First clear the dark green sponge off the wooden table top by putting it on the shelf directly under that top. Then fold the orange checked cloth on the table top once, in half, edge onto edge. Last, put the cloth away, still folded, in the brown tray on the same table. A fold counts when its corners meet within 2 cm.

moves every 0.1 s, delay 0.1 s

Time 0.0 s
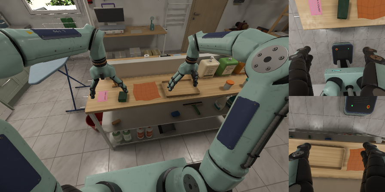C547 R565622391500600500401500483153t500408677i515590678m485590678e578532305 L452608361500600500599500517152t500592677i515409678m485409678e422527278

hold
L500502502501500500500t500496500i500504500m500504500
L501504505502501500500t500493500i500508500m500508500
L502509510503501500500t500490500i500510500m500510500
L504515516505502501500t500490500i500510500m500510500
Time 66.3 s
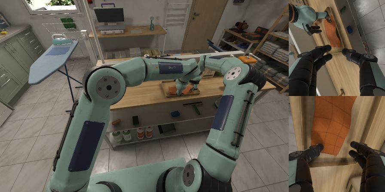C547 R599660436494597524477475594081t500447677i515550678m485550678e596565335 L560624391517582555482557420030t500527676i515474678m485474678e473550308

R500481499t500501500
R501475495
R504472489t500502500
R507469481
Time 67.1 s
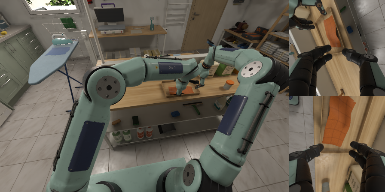C547 R603641425494597525477474594080t500448677i515550678m485550678e597552322 L560624391517582555482557420030t500527676i515474678m485474678e473550308

R514469462
R512472466
R511476470
R508483479
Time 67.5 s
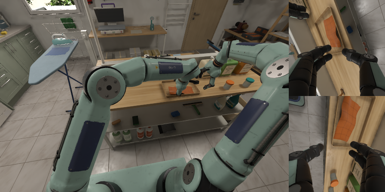C547 R609628410494596526477474594080t500448677i515550678m485550678e598541306 L560624391517582555482557420030t500527676i515474678m485474678e473550308

R505489487
R502495494
hold
hold
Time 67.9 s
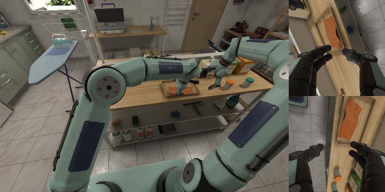C547 R611623403494597525477474594080t500448677i515550678m485550678e597538300 L560624391517582555482557420030t500527676i515474678m485474678e473550308

hold
hold
hold
hold
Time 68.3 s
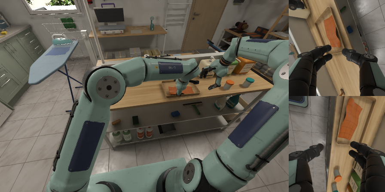C547 R611623403494597525477474594080t500448677i515550678m485550678e597538301 L560624391517582555482557420030t500527676i515474678m485474678e473550308

hold
hold
hold
hold
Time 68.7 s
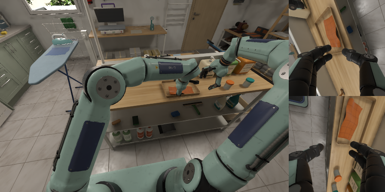C547 R611623403494597525477474594080t500448677i515550678m485550678e597538301 L560624391517582555482557420030t500527676i515474678m485474678e473550308

done
